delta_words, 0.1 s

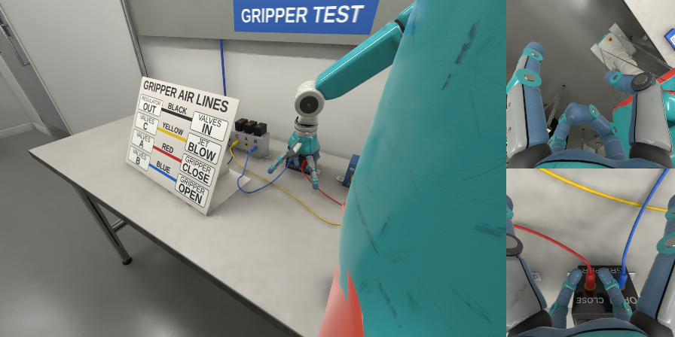R 144 361 510, 5 100 8, -24 -6 97, 105, tips 0 -95 109, 95 0 109, 0 23 123, -25 0 123. L -311 -188 57, 0 100 0, 54 0 84, 50, tips 0 32 123, 73 0 123, 0 -32 123, 17 0 79. Base. Head -57 35. Camera 412, 0 58 81, 100 0 0

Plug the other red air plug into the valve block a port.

R right 0 open 5t500499499i500500501m500505500r497500500 L right 0 close 1t500500500m500500500r500500500 B500500500
